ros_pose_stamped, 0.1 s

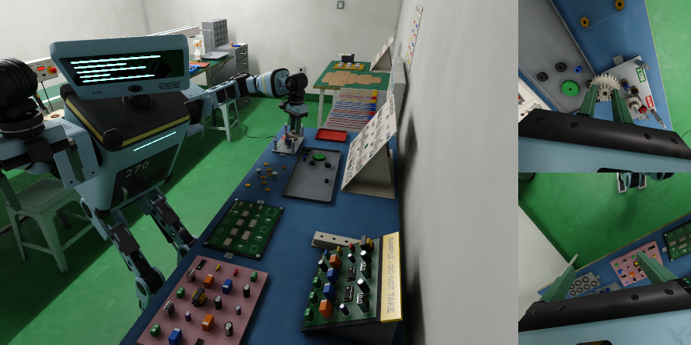R 379 -395 345, 0 0 -100, 0 100 0, 110. L 379 570 127, 0 -1 -100, -92 39 -1, 26. Base. Camera 1027 -575 682, -51 69 -51, 81 59 -2
right_pose: {position: {x: 0.3786, y: -0.3949, z: 0.3450}, orientation: {x: 0.000, y: 1.000, z: 0.000, w: 0.001}}
right_gripper: {position: 0.1100}
left_pose: {position: {x: 0.3791, y: 0.5702, z: 0.1265}, orientation: {x: 0.554, y: -0.832, z: 0.004, w: 0.000}}
left_gripper: {position: 0.0260}
base: {forward: 0.0000, left: 0.0000, turn_left: 0.000}

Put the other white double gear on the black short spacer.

right_pose: {position: {x: 0.3784, y: -0.3949, z: 0.3451}, orientation: {x: 0.000, y: 1.000, z: 0.000, w: 0.001}}
left_pose: {position: {x: 0.3409, y: 0.6015, z: 0.1255}, orientation: {x: 0.611, y: -0.792, z: 0.004, w: 0.000}}
left_gripper: {position: 0.0000}
